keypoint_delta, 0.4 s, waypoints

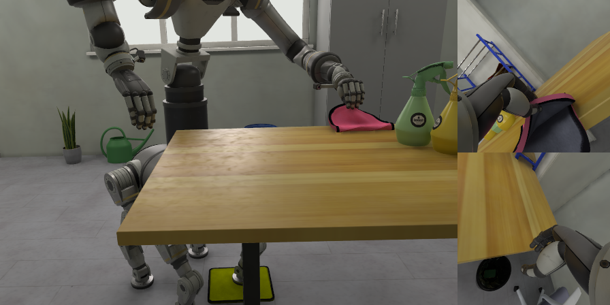R -199 184 843, -4 100 4, 70 5 -72, 36, tips 13 15 105, 18 64 106, 3 64 105, -11 65 102, -23 66 92. L 343 219 1123, -1 75 -66, 2 66 75, 0, tips 12 -31 105, 15 -42 105, 4 -40 106, -10 -38 102, -23 -40 92. Camera 1030, -1 30 95, 100 3 0

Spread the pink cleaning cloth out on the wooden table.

R500500500497500503503501497t500499500i500499500m500500499r500500500l500500500 L501487492500508513500510511t504475489i501513494m501508496r500500500l500499500
